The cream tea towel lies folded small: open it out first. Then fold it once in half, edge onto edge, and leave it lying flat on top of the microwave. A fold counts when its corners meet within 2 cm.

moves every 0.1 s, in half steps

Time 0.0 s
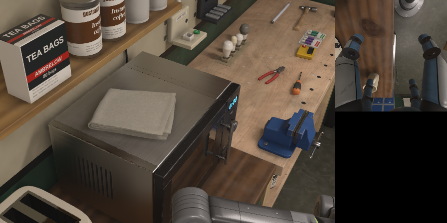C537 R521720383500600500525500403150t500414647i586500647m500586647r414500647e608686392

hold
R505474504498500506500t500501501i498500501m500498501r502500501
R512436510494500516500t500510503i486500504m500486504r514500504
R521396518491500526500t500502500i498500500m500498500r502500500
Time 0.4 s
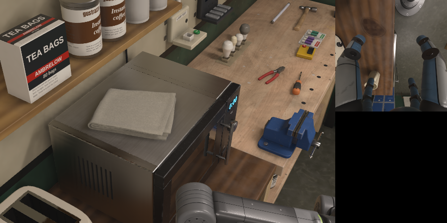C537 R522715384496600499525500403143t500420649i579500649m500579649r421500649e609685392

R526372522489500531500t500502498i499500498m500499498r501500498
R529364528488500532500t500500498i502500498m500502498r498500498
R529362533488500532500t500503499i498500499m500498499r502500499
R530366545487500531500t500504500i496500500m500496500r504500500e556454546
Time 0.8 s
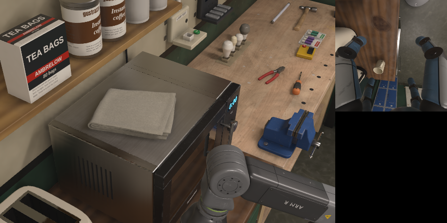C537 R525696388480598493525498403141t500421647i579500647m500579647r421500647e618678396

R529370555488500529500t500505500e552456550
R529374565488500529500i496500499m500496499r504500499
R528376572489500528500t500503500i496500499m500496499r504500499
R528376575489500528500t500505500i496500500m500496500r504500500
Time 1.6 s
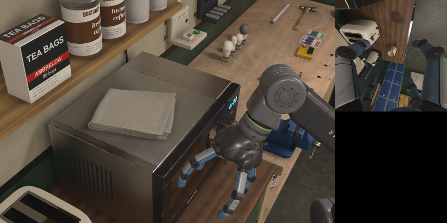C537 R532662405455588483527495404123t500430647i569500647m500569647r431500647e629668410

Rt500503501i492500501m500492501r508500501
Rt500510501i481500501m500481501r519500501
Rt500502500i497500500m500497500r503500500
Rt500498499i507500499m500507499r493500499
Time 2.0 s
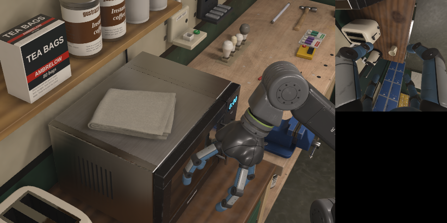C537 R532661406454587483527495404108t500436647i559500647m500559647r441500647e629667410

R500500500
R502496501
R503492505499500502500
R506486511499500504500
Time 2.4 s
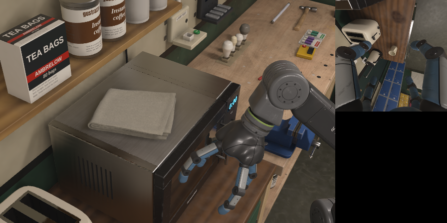C537 R533661406454587483527495404119t500432647i567500646m500567646r432500646e629667410

R510480516498500506500
R514472523496500507500
R518466529496500507500e517490520
R520460535496500510500e520488525
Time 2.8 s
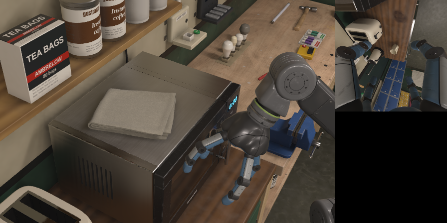C537 R535657409451585481527494404119t500432647i568500646m500568646r432500646e631667412

R521456542495500512500e522486530
R524452552494502513500e523486531
R525450559493502515500e524486534
R526448568493502515500e524486539
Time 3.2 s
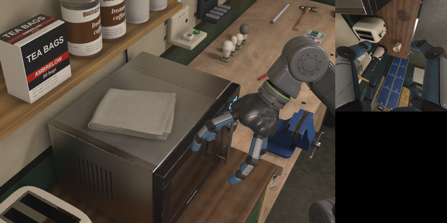C537 R538650416445581479527493404119t500432647i568500646m500568646r432500646e634665416

R525448575491502513500e523484544
R524450585491502513500e522484548
R522452593488504514500e519484551
R520458602488504514500e519486554
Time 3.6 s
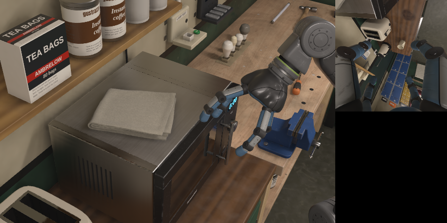C537 R541642429439576476526490404119t500432647i568500646m500568646r432500646e637662423

R516464609488506514500e517486557
R514472615488506511500e511486560
R509480621489508509500e507488562
R502488626489508506500e500488564
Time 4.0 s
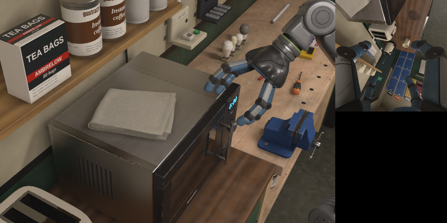C537 R544637445434571474524486404119t500432647i568500646m500568646r432500646e640660431

R496498629489510506500e496490563
R490510631489510504500e490490563
R482522630490512499500e484492561
R478532629491512498500e477494560
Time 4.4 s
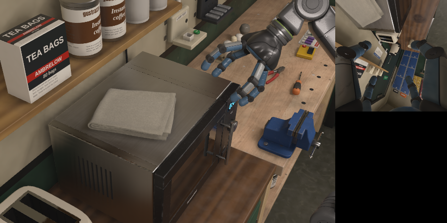C537 R542638465432568473519481404119t500432647i568500646m500568646r432500646e639659441

R472542627494512495500e473496556
R469550621495512493500e468496552
R464560617498512490500e464498548
R461566609499512489500e459500541
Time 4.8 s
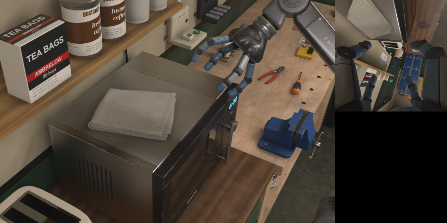C537 R538644481432569475513478403119t500432647i568500646m500568646r432500646e634658449

R460570601503512487500e456502536
R461572594505512485500
R462572586507512485500
R464572578510512485500
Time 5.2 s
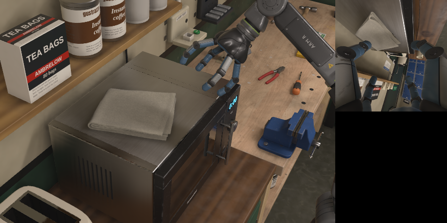C537 R532656497436575480506479402119t500432647i568500646m500568646r432500646e628658454

R467570569513512482500
R470566562516510482500e451506502
R471558555519510482500e449506495
R475552547520508483500e448506487
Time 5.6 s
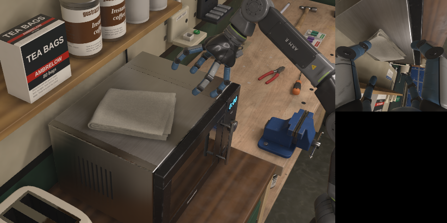C537 R528666506442581488499485401119t500432647i568500646m500568646r432500646e621659455

R477548541524508481500e447508478
R481538534526508483500e451508474
R486526528526508485500e460506473
R490518523526508485500e465506470
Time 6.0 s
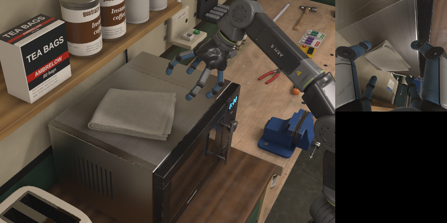C537 R526672511449586501495498400119t500432647i568500646m500568646r432500646e614660452

R493510518526506488500e468506470
R497502513526506488500e471506467
R499496507525504490500e475506465
R500490503525504490500e479506466
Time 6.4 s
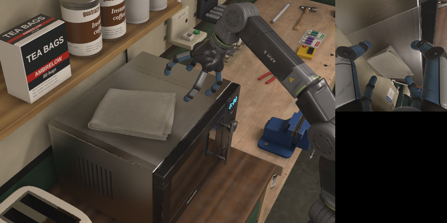C537 R525672514455588513492511401119t500432647i568500646m500568646r432500646e609661448

R502486501523504491500e482506466
R501482498522504493500e486506467
R505480497521502494500e489506467
R505478494520502496500e491506468
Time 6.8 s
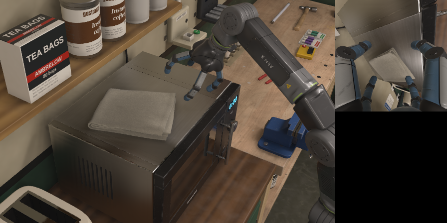C537 R526670514458588524491522403119t500432647i568500646m500568646r432500646e607662443

R505478494518502497500e494504471
R504480493515502497500e494504474
R505482494513502498500
R505484494511500499500
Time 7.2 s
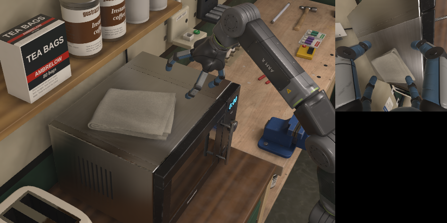C537 R527667513460586531490530405119t500432647i568500646m500568646r432500646e606663439

R505486494510500498500
R504490495
hold
R501496498
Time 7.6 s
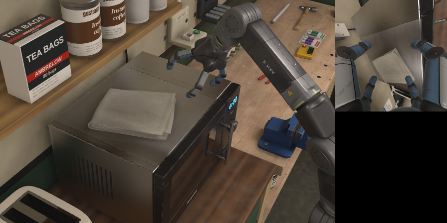C537 R527665513460585534491534406119t500432647i568500646m500568646r432500646e606663438

hold
hold
hold
R499538526500506494500e465514488
R496576550496512489500e432530484
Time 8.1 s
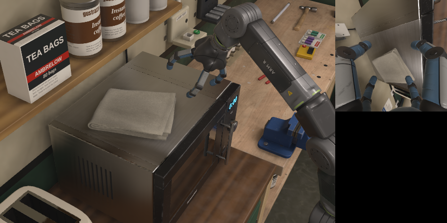C537 R527665513460585534491534406119t500432647i568500646m500568646r432500646e605663437

R495612575493518483500e401544486
R496620581493518483500e402546500
R499600565495514488500e429536505
R499572541497508492500e460522500
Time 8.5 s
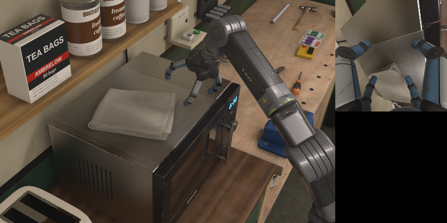C537 R527682524470589535485532406119t500432647i568500646m500568646r432500646e592669436

R500544518e484510494
R499530504
R500518500
R500510500
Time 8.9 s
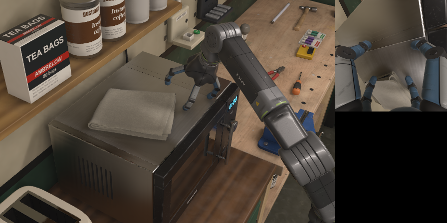C537 R527687526472590534485531406119t500432647i567499646m499567646r432500646e590670436

hold
hold
hold
R483470496502506501500i503502501m502502501
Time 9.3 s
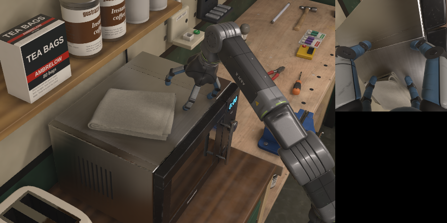C537 R527687526473590534485531406119t500432647i566499646m499567646r432500646e590670436

R465436488502512501500
R428422470503518503500
R402430455504524501500i499500500
R380458443509524505500m500499500
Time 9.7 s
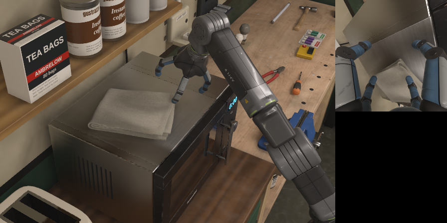C537 R517677522476589537476532408121t500432647i569501647m500569647r432500646e585673442

R374476441515526507500
R377490446525524514500
R384498450532522518500
R395510459532520518500
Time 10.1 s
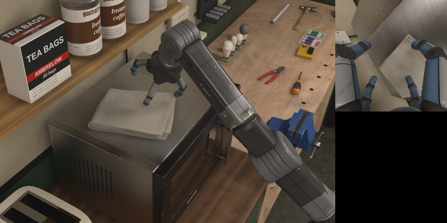C537 R500675515476583551463541417120t500432647i568501647m500568647r432500646e576680446

R410522467527516515500
R436536479512510508500
R463546491499506502500
R483540498491502498500
